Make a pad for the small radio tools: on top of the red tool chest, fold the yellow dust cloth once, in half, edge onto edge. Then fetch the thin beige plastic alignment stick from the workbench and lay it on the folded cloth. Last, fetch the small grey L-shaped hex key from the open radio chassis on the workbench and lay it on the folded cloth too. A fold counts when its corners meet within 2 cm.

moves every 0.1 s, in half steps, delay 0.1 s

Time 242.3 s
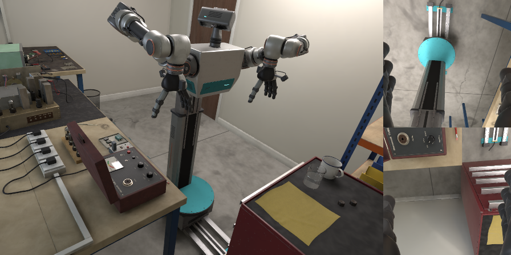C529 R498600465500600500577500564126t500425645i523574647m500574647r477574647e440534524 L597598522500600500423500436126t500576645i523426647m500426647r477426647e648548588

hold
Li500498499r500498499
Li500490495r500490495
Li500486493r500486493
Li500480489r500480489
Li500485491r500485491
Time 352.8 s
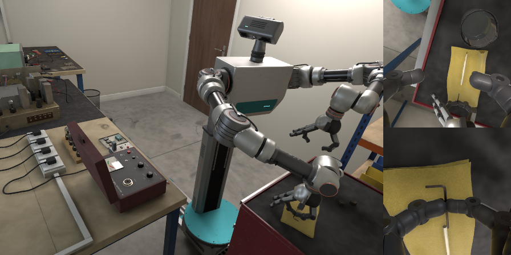C529 R623674417490599507418488557000t500490629i523582643m500505630r477587641e550596433 L650626471490599507582512443050t500534630i523401633m500467632r477400631e717557522

R499522502
R500514500
hold
R498502499
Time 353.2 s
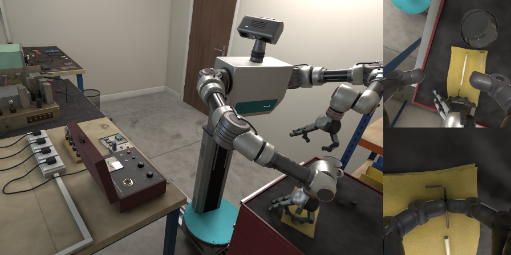C529 R623677417490599507418488557000t500490629i523582643m500505630r477587641e550598433 L650626471490599507582512443050t500534630i523401633m500467632r477400631e717557522

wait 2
Rt500501499m500497498r500502499
Rt500500501m500499500r500501500
Rt500499500m500501500
Rt500498500m500502500
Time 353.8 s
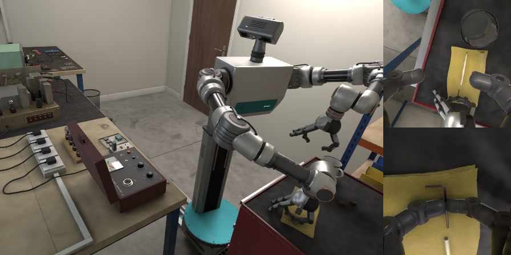C529 R622677417491599507418488557000t500490629i523582643m500505630r477588641e550598433 L650626471490599507582512443050t500534630i523401633m500467632r477400631e717557522

Rt500497500i500501499m500504500r500501499
Rt500492500i500510494m500510500r500507495
Ri500513492m500510500r500509494
Ri500512492r500514489
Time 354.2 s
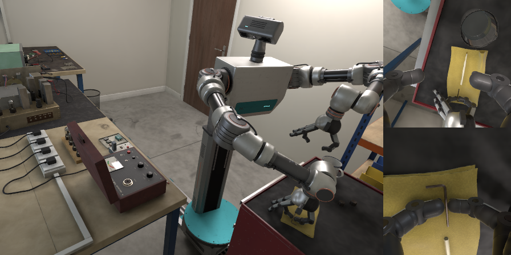C529 R622677417491599507418488557009t500485629i523588640m500512630r477588641e550598433 L650626471490599507582512443050t500534630i523401633m500467632r477400631e717557522

Ri500510493
Ri500508494r500507495
R502492501
R502478501i500503498r500504497
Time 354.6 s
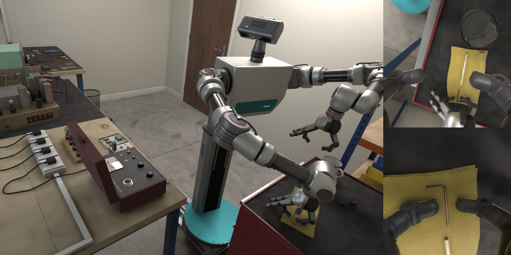C529 R622677417490599507418488557018t500482629i523600631m500517630r477597634e550598433 L650626471490599507582512443050t500534630i523401633m500467632r477400631e717557522

R500464500t500495500m500505500r500505496
R500452500t500489501m500511500
R500436500t500485502i500501499m500515502
R500418500
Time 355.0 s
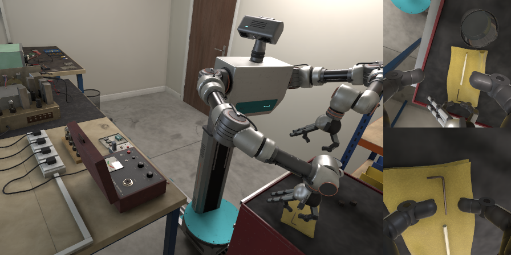C529 R622670417491599507418488557026t500478629i523601631m500521630r477601630e549594432 L650626471490599507582512443050t500534630i523401633m500467632r477400631e717557522

R497408497
R492404491t500496500
R487408482m500501500
R478418470
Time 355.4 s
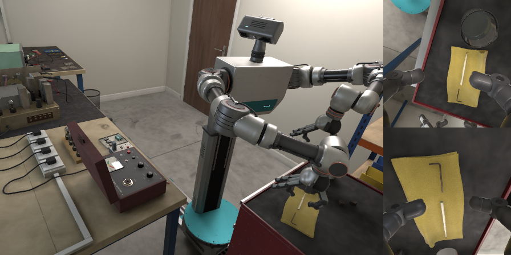C529 R621647415491599507418489557049t500466630i523601631m500533632r477602629e546582432 L650626471490599507582512443050t500534630i523401633m500467632r477400631e717557522

R475434467
R480456474
R488476483
R495490493
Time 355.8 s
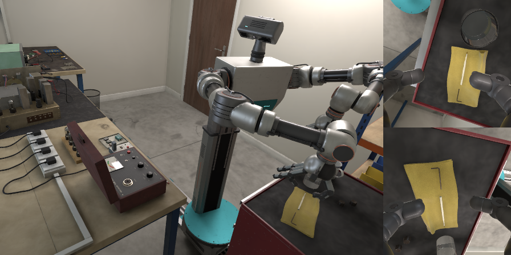C529 R617635409491599507418488557050t500466630i523601631m500533632r477602629e543577432 L650626471490599507582512443050t500534630i523401633m500467632r477400631e717557522

hold
hold
hold
hold
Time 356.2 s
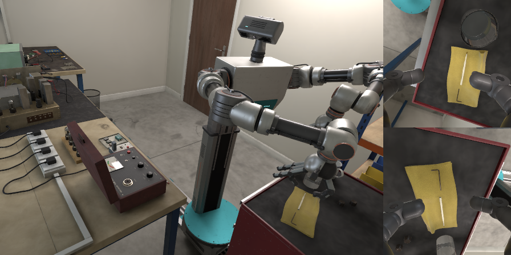C529 R616634409491599507418488557050t500466630i523601631m500533632r477602629e543577432 L650626471490599507582512443050t500534630i523401633m500467632r477400631e717557522

hold
hold
hold
hold
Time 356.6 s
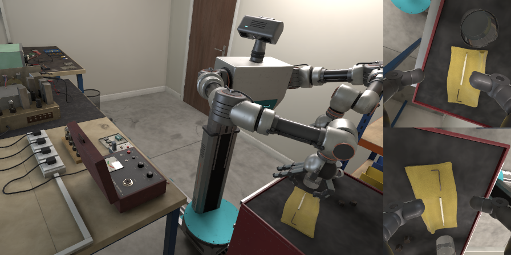C529 R616634409491599507418488557050t500466630i523601631m500533632r477602629e543577432 L650626471490599507582512443050t500534630i523401633m500467632r477400631e717557522

hold
hold
hold
hold
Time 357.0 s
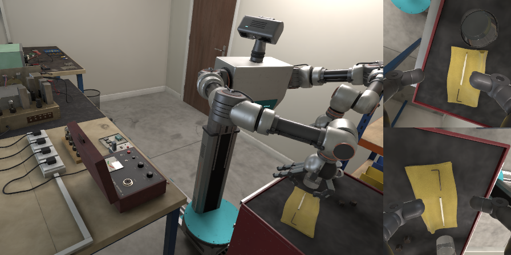C529 R616634409490599507418488557050t500466630i523601631m500533632r477602629e543577432 L650626471490599507582512443050t500534630i523401633m500467632r477400631e717557522

done
